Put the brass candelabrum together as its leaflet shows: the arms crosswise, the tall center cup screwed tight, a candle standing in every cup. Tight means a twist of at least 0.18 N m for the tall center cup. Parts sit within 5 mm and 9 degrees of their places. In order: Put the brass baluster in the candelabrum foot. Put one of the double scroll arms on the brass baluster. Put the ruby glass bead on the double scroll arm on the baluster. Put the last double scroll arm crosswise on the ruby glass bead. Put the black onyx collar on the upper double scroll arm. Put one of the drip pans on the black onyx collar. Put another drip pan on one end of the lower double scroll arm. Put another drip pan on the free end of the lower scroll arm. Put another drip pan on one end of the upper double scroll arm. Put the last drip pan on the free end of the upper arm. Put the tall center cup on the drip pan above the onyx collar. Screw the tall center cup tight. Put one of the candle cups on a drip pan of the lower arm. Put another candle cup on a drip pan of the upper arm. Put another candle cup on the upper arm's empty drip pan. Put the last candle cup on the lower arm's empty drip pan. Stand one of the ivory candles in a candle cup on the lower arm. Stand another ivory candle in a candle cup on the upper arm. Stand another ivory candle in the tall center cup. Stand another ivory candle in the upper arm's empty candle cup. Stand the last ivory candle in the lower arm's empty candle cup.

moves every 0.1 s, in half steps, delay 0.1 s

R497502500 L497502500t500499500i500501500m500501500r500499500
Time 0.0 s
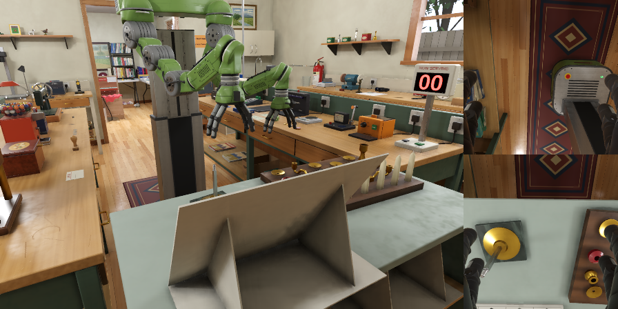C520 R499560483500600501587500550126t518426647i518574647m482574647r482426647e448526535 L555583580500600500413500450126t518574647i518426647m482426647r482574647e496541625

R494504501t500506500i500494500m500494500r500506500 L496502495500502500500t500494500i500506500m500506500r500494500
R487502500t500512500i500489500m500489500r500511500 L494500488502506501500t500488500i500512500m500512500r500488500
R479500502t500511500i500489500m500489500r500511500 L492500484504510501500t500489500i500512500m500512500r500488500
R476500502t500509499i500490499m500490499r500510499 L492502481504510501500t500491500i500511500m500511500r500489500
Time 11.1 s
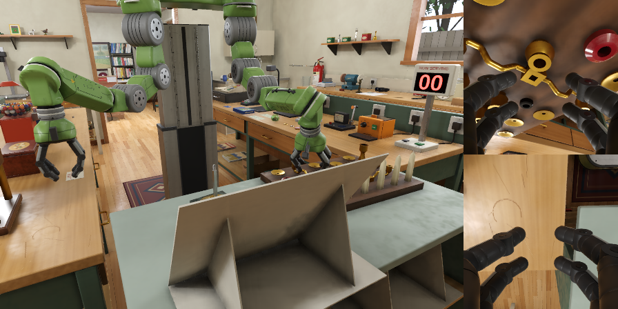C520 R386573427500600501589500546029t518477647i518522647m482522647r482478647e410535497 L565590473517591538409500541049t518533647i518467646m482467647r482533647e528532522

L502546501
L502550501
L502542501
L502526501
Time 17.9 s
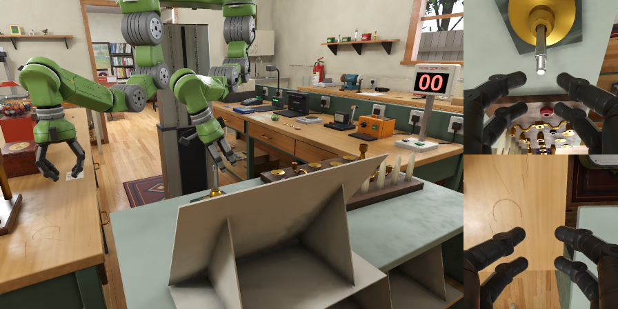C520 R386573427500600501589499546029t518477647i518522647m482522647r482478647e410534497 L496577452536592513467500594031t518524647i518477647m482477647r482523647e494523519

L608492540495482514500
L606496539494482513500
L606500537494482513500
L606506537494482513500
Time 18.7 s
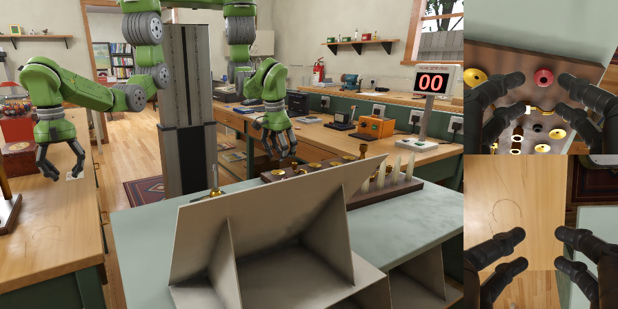C520 R386573427500600501589499546029t518477647i518522647m482522647r482478647e410534497 L540577468513599509443500582032t518524647i518476647m482476647r482524647e517529537

L601538540490482510500e540524520
L595544539490484510500
L587552533490486508500
L565554523492488504500
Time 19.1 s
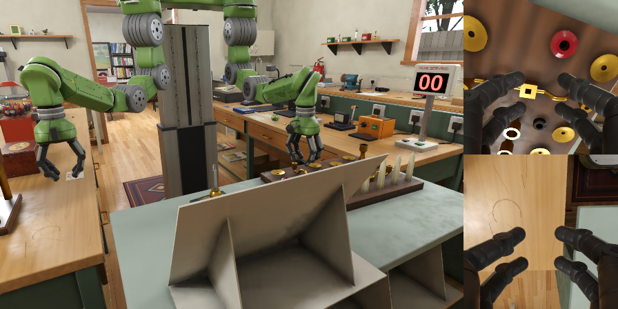C520 R386573428500600501589500546029t518477647i518522647m482522647r482478647e410535497 L562585476503600504433499574032t518524647i518476647m482476647r482524647e525534541

L533554513496494502500
L509538504
hold
hold
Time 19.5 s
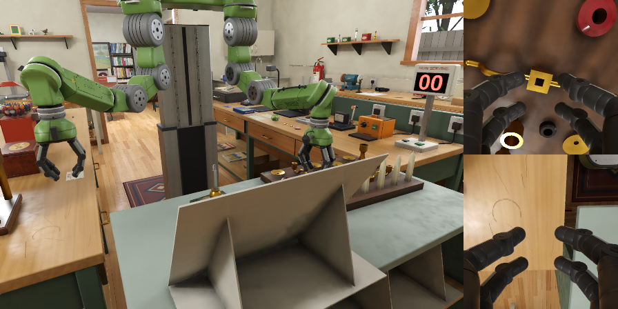C520 R386573428500600501589500546029t518477647i518522647m482522647r482478647e410535497 L570595478499600501429499570032t518524647i518476647m482476647r482524647e529538543

hold
L501506503
L501520503
L500534500
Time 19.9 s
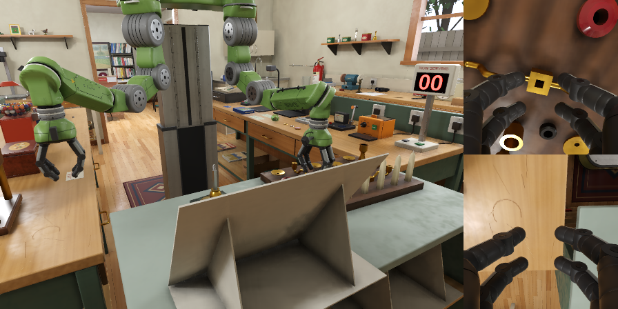C520 R386573428500600501589500546029t518477647i518522647m482522647r482478647e410535497 L570595478500600500429500571032t518524647i518476647m482476647r482524647e529538543

L500540500
L500536500
L499522502
L499510502
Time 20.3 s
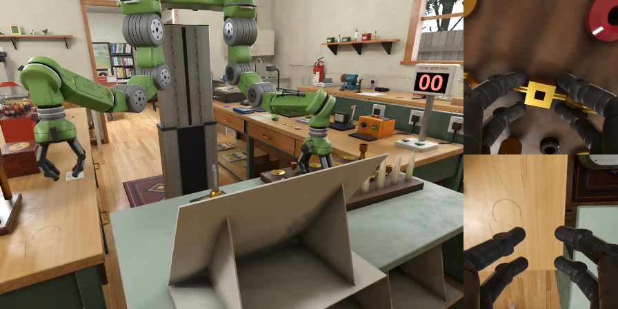C520 R386573427500600501589500546029t518477647i518522647m482522647r482478647e410535497 L570603478500600501429500571032t518524647i518476647m482476647r482524647e529540543

Lt500494500i500506500m500506500r500493500
Lt500489500i500511500m500511500r500489500
Lt500495498i500507498m500506498r500493498
Lt500492496i500513495m500512495r500487495
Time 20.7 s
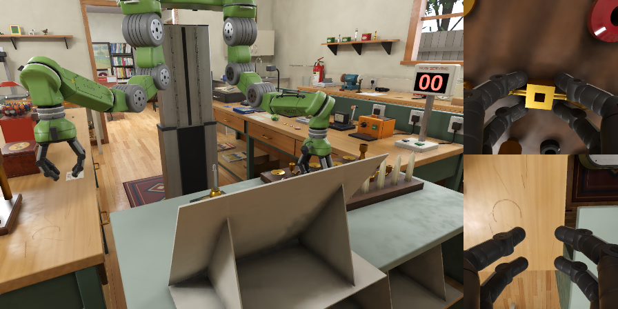C520 R386573428500600501589500546029t518477647i518522647m482522647r482478647e410535497 L570603478501600500429500570024t518519647i518480647m482481647r482521647e529540542

Lt500488494i500518492m500515493r500485493
Lt500491497i500516494
L499494504
L498478506i500514495m500506498
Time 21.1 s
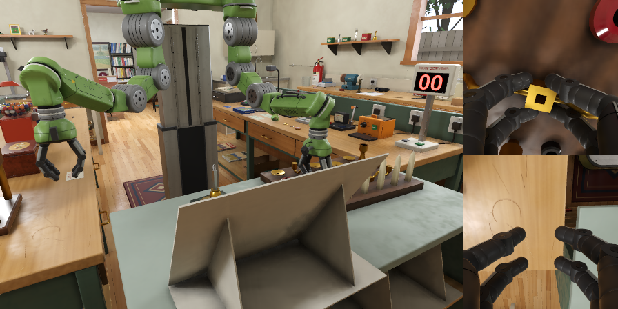C520 R386573427500600501589500546029t518477647i518522647m482522647r482478647e410535497 L570603477501600500429500570010t519510643i518484645m482492642r482516645e529540543

L501464503
L502460501
L500470500
L499486502
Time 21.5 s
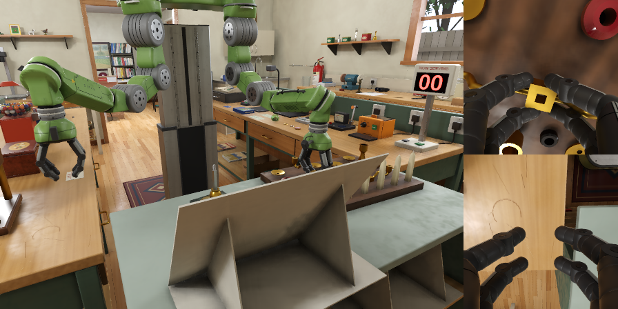C520 R386573428500600501589500546029t518477647i518522647m482522647r482478647e410535497 L570597478500600500429500571010t519511643i518485645m482493642r482516645e529538543

hold
hold
hold
L485494497500508500500
L468488490500518500500
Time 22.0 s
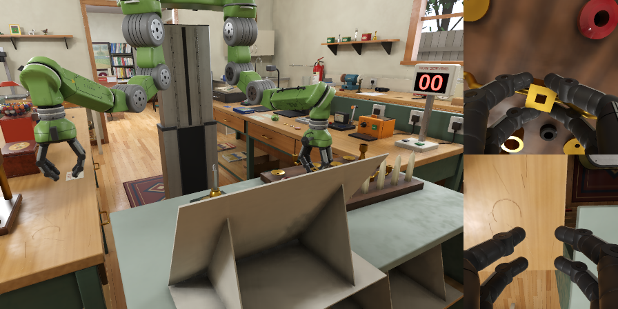C520 R386573427500600501589500546029t518477647i518522647m482522647r482478647e410535497 L570595478500600500429500571010t519511643i518485645m482493642r482516645e529538543

L449482482500528500500
L437480476500534500500
L428478475499536502500
L428480477499538502500
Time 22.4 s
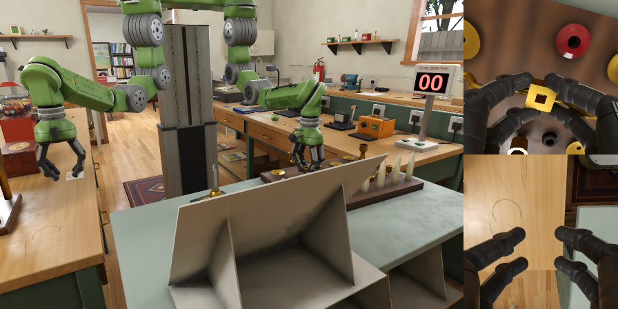C520 R386573428500600501589500546029t518477647i518522647m482522647r482478647e410535497 L560592474501600500443500582010t519511643i518485645m482493642r482516645e525537542

L429476476500538500500
L431476477500536500500
L432476475499536502500
L432478475501538503500
